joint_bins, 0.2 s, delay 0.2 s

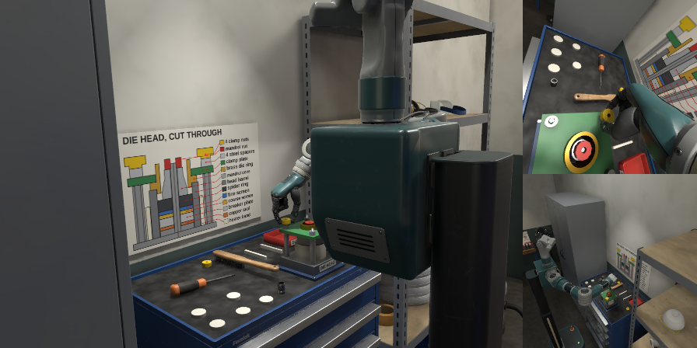R joints 105 73 -114 99 118 -51 -45, 512 -284 155, 0 -1 -100, 53 85 -1, 11, tips 16 29 124, 16 66 125, 6 45 63, -10 42 56, -22 41 51. Torso joints 847. Base. Camera -296 634 496, 69 -70 -16, -72 -70 -4

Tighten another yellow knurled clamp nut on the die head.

107 134 149 148 55 124 232 0 128 128 128 128 128 128 128 128 128 128 128 128 128 128 128 134 128 128 128
